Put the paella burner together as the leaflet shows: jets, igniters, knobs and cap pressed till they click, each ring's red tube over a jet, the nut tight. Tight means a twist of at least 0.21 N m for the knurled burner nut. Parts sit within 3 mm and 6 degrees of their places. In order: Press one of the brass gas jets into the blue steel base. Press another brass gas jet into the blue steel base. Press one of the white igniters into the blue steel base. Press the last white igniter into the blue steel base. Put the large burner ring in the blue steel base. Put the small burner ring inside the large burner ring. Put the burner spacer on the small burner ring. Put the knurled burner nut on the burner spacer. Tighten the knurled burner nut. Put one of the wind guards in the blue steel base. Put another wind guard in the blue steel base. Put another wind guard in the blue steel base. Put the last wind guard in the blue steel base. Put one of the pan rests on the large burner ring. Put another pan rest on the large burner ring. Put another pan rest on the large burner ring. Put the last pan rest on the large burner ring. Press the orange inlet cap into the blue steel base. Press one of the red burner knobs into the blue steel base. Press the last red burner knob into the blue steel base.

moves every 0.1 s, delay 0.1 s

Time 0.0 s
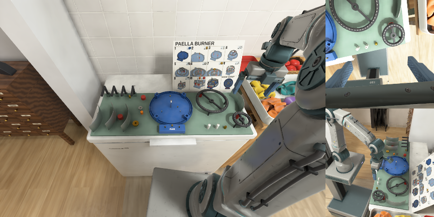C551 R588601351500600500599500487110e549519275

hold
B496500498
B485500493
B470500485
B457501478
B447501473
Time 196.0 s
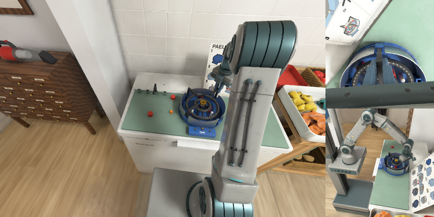C551 R576637391500600500560500420010e548536318

R500505500
R500505500
R500506500
R499506499
R499505499
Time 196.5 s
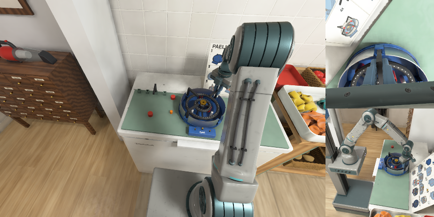C551 R576641391500600500560500420010e548537319

R500504500
hold
R500502500500500501500
hold
hold
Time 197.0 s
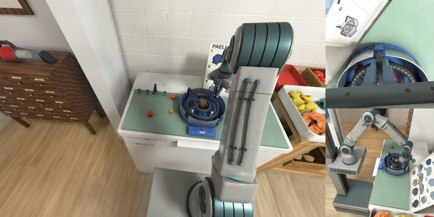C551 R576641391500600501560501420010e549538320

R500500500
hold
hold
hold
R500500500500500500514
R500500500500500500509
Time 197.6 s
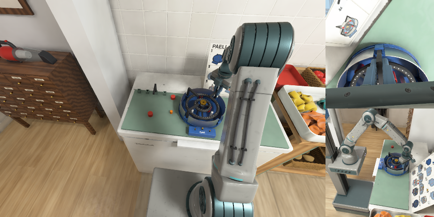C551 R576641391500600501560501420010e549538319

hold
hold
R500497500
R498483501500498500500
R492469501500496499504
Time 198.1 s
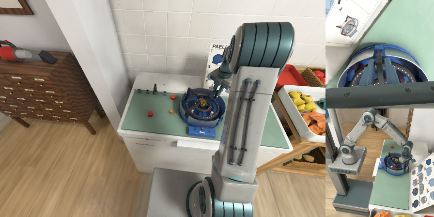C551 R576638391500600501561501421019e548537318

R473469503501491499500
R453478507501487499500
R442489509501485499500
R439497510501484499500
R439500509501484499500
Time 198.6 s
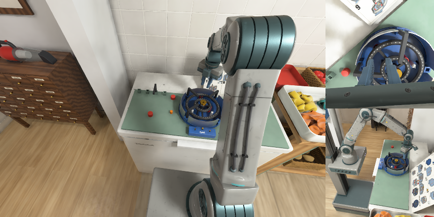C551 R555628394502600503576501435023e542533313

R438500509501484499500
R438501509502485499500
R438503510502485499500
R439504510502484500500
R438505509502484500500
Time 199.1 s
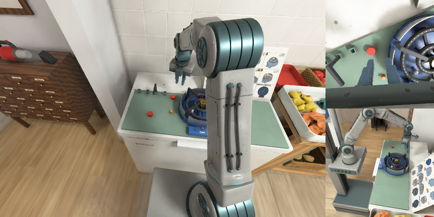C551 R521629399503600506592500460023e531535315

R441506509502485500500
R444506508502486500500
R455507507501489500500
R468507505501492500500
R483505503501495500500
